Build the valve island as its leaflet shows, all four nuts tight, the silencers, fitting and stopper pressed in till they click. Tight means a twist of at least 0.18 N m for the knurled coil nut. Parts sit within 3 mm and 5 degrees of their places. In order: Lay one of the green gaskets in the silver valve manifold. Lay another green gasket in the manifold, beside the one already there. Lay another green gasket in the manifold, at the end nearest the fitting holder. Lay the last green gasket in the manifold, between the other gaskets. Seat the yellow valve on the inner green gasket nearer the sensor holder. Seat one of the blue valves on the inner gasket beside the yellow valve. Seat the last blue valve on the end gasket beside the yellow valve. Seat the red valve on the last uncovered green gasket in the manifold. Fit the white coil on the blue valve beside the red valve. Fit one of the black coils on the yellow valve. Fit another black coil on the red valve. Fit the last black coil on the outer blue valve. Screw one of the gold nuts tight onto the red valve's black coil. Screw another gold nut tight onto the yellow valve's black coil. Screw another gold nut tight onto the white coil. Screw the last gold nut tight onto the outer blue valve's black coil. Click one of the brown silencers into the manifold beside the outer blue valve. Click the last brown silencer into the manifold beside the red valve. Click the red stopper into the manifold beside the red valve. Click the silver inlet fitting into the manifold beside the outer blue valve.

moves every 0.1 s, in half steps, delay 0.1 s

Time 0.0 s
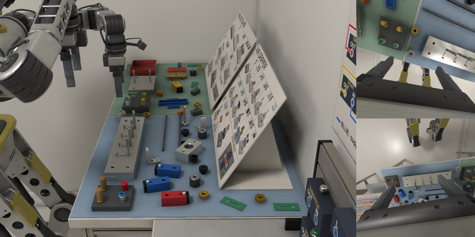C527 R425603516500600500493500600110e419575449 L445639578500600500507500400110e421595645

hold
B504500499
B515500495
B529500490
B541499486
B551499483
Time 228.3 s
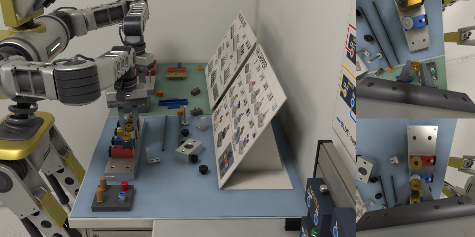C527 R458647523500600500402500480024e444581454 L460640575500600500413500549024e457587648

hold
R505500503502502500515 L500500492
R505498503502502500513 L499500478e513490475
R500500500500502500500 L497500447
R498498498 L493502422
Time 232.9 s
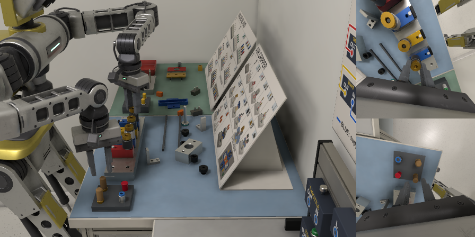C527 R445652474500600500406500465029e394591423 L458646551499600500433500574024e467589623

R500548502 L502504500500616500500
R500542500 L502504500500618500500e500498502
R500528500 L502504500500618500500
R500514500 L502504500500618500500
L502504500500618500500
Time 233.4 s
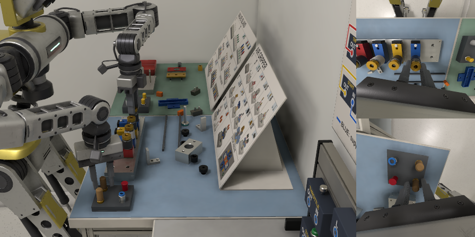C527 R445663475500600500406500465029e396593424 L458646551500600500536500593024e467589622

L502504500500618500500
L500504500498618500500
L500504500498618500500
L500504500500620500500
L500504500500620500500
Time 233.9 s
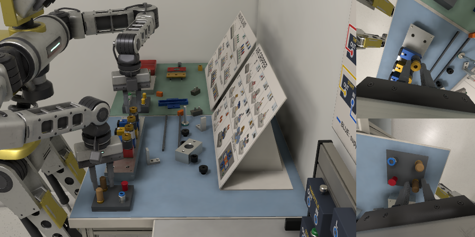C527 R445663475500600500406500465029e396593424 L458646551500600500600500508024e467590622

L500504500500618500500
L500504500500618500500e500494498
Re504496499 L500504500500618500500
L500504500500618500500
L500504500500618500500
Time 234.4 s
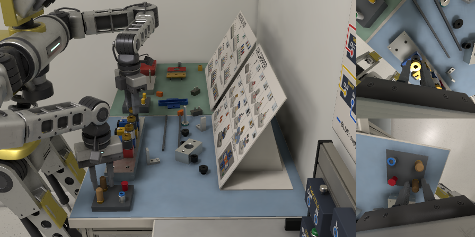C527 R445663475500600500406500465029e396593424 L458646551500600500551500414024e467589622

R500502500 L500504500500618500500
L500504500500618500500
L500504500500618500500
L500504500500618500500
L500504500500618500500
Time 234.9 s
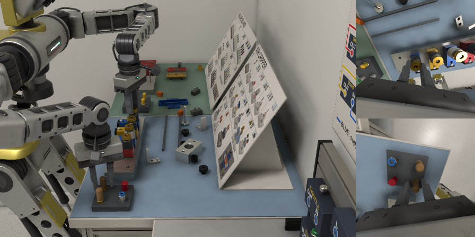C527 R445663475500600500406500465029e396592424 L458647551500600500444500417024e467590623

L500504500500618500500
L500504500500610500500
L500504500500574500500
L500504500500534500514
L500504500500512500511
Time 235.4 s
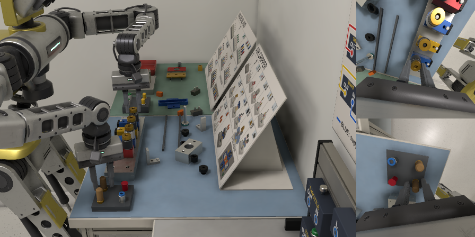C527 R445663475500600500406500465029e396592424 L458647551500600500400500491024e467591623

hold
hold
hold
hold
L500500500500496500500
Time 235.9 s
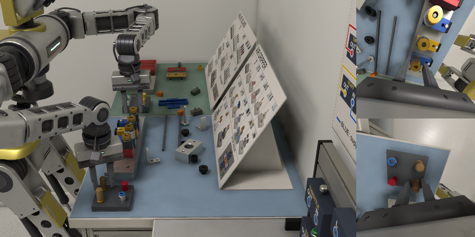C527 R445663475500600500406500465029e396592424 L458647551500600500400500494035e467591623

L500498500500470500500
L500498500500438500500
L500500500500410500500
L500500500500392500500
L500500500500384500500e500492498
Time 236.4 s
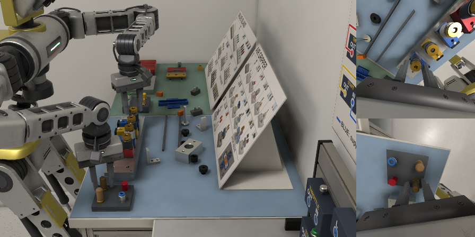C527 R445663475500600500406500465029e396592424 L458647551500600500418500443035e467591623

L500500500500382500500
L500498500500384500500
L502498500500384500500
L502500500500382500500
L500500498500382500500
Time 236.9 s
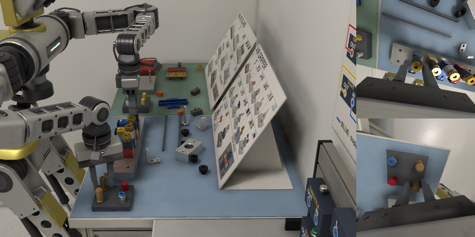C527 R445663475500600500406500465029e396592424 L458647551500600500515500401035e467591623

L500500498500384500500
L500500500500384500500
L500500500500384500500e500494498
L500500500500384500500
L500498500500382500500
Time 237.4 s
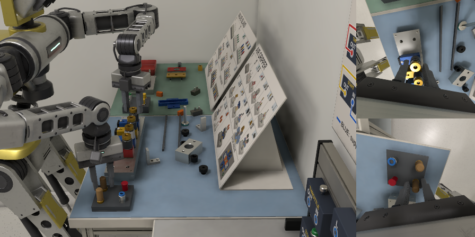C527 R445663475500600500406500465029e396592424 L458647551500600500596500470035e467590622

L500500500500382500500
L500500500500384500500
L500500500500384500500
L500500500502382500500e500488500
Re502498498 L500500500502382500500
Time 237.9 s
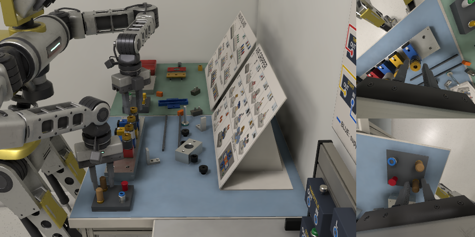C527 R445663475500600500406500465029e396592424 L458647551500600500568500573035e467590623

L500498500500384500500
L500498500500384498500
L500502500500386500500
L500500498500394500500
L500500500500430500500
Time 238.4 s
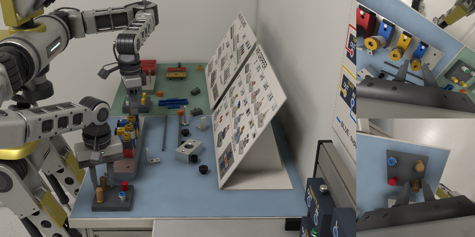C527 R445663475500600500406500465029e396592424 L458647551500600500465500594035e467588622

L500500500500470500477
L500500500
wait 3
L500500500500500500500
hold
hold
R500500500500500500471 L500500500500532500500
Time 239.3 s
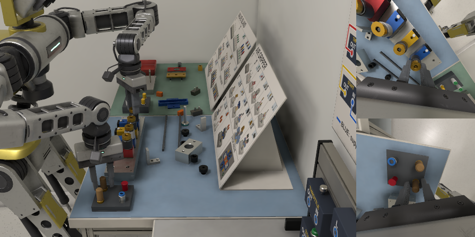C527 R445663475500600500406500465029e396592424 L458646551500600500445500583024e467588622

L500500500500566500500
L500500500500590500500
L500500500500606500500
L500500500500616500500
L500500500500618500500
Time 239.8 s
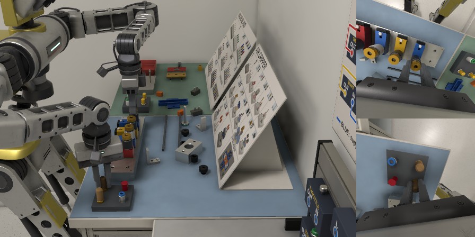C527 R445663475500600500406500465015e396592424 L458646551500600500507500600024e467589622

L500498500500616500500
L500498500500616500500
L500498500500618500500
L500498500500618500500
L500498502500616500500
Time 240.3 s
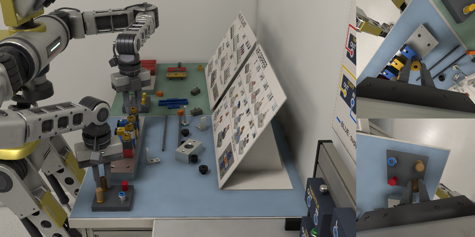C527 R445663475500600500406500465015e396592424 L458647551500600500593500537024e467590622

L500498502500616500500
L500498502500618500500
L500498502500618500500e500496498
L502498502500616500500
L502498502500616500500
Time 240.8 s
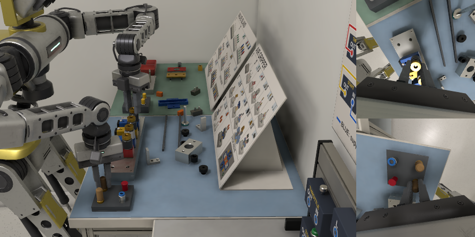C527 R445663475500600500406500465015e396592424 L458647551500600500574500432024e467591622

L502498500500616500500
L502498500500616500500
L502498500500618500500
L502498500500618500500
L502498500500616500500
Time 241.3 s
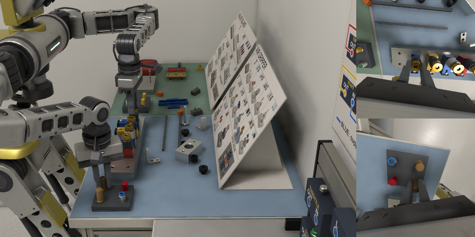C527 R445663475500600500406500465015e396592424 L458647551500600500471500404024e467591622

L502498500500616500500
L502498500500616500500
L502498500500606500500
L502498500500570500500
L502498500500532500514
